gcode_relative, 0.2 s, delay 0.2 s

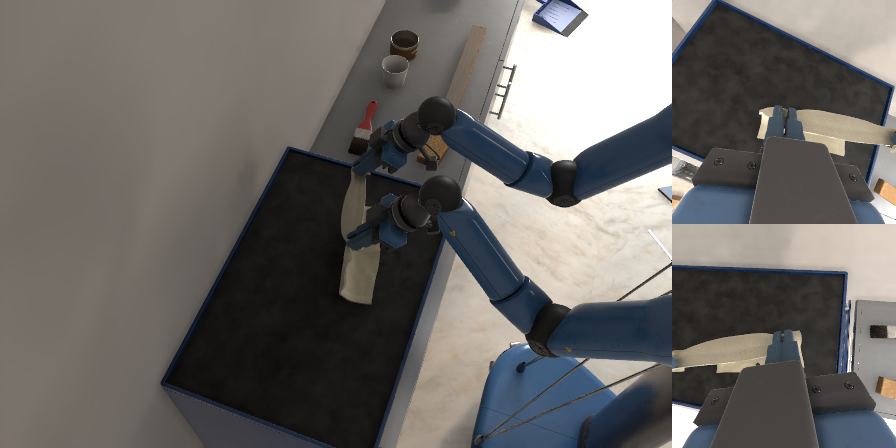R 704 -100 1150, 61 18 -77, 28 -96 0, 3. L 652 81 1151, 63 18 -75, 27 -96 0, 7. Camera 456 708 2212, 19 -51 -84, -94 -35 0

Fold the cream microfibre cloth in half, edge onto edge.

T1 G91 G1 X-6.4 Y-1.6 Z-38.2 A0.0 B0.0 C0.0 S0.0
T2 G91 G1 X-5.4 Y-1.6 Z-38.7 A-0.2 B0.9 C0.2 S5.6
